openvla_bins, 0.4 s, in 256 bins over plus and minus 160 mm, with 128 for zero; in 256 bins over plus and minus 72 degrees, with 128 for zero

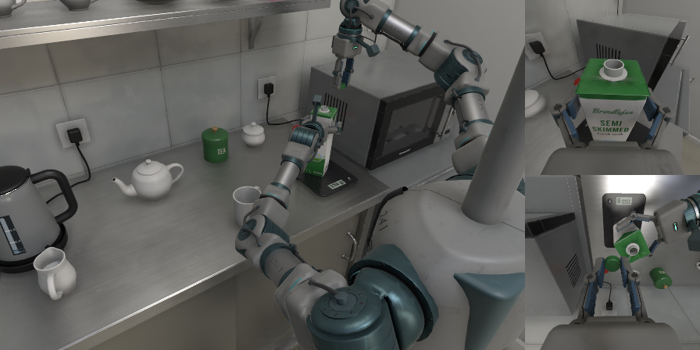R 235 -276 1095, -4 81 59, -80 33 -50, 26. L 192 -166 1156, 38 -35 86, 92 25 -31, 88. Camera 730, 3 -81 -58

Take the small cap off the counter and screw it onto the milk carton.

127 129 128 128 128 128 2 128 145 140 128 128 128 233
